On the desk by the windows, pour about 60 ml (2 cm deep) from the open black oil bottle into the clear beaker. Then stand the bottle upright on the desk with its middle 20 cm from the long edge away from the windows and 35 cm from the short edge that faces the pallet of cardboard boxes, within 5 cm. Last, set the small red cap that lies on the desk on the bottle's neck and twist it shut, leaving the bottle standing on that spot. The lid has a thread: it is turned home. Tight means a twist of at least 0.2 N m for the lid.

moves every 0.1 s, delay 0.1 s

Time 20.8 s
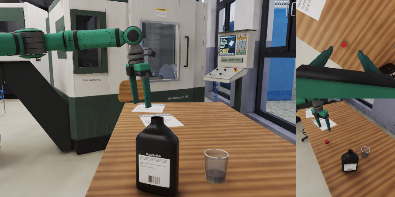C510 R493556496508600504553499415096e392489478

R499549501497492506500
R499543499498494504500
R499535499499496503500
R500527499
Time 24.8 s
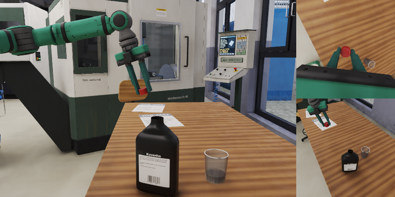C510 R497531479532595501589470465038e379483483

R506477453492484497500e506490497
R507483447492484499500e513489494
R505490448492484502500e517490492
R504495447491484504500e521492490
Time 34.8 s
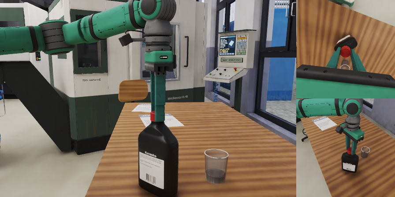C510 R505541404500600500483500599053e423484454

hold
hold
hold
hold
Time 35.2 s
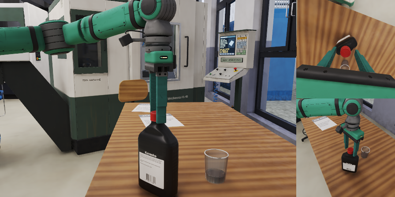C510 R505541404500600500483500598070e423484454

hold
R500500500
hold
hold
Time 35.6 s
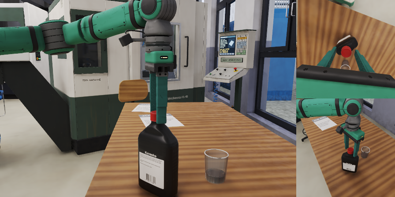C510 R506541403500600500483500599070e424484453

hold
hold
R499500502500501500500
hold
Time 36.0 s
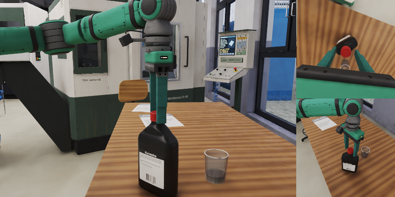C510 R505541404500600500483500599070e423484454

R500499500
hold
hold
R500488500
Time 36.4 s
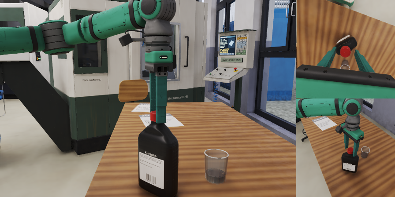C510 R505541404500600500484500599070e423484454

R499476500500500499500
R499469500501500495500
R499467501501500491500
R497469500502500487500
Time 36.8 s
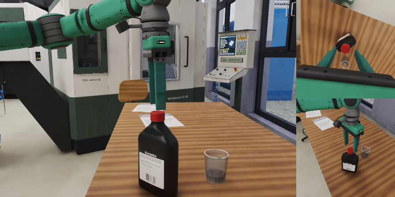C510 R505528404508600501484500599070e420477455

R495474500502500486500
R492478498502500487500
R490481498501500488500
R490484498501500490500
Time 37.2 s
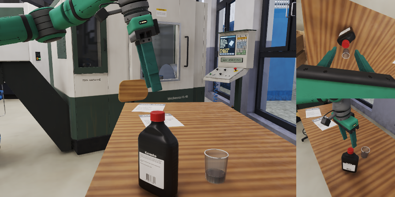C510 R502518403528596504484500599070e411472463

R491487499501500493500
R494492499
R498497501500500499500
hold
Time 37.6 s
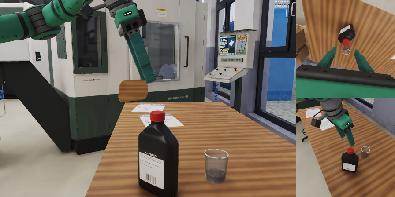C510 R499515403534594505484501599070e407470465

R500500500
hold
hold
R500500499
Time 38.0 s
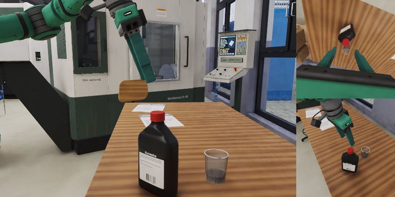C510 R499515403534594505484501599070e407470465

hold
hold
hold
hold
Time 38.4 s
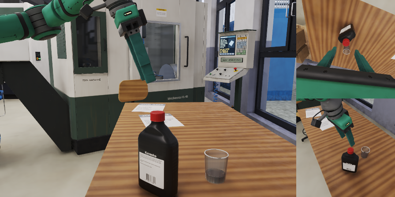C510 R500515403534594505484501599070e408470465

hold
hold
hold
hold
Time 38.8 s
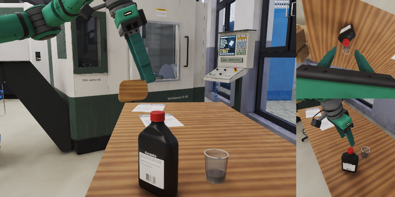C510 R500515403534594505484501599070e408470465

hold
hold
hold
hold
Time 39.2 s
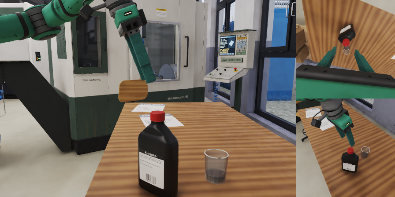C510 R500515403534594505484501599070e408470465

hold
hold
hold
hold
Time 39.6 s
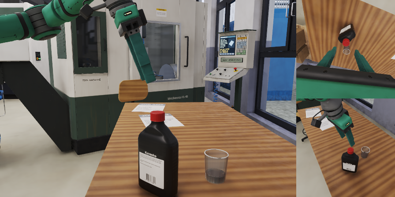C510 R500515403534594505484501599070e408470465

done
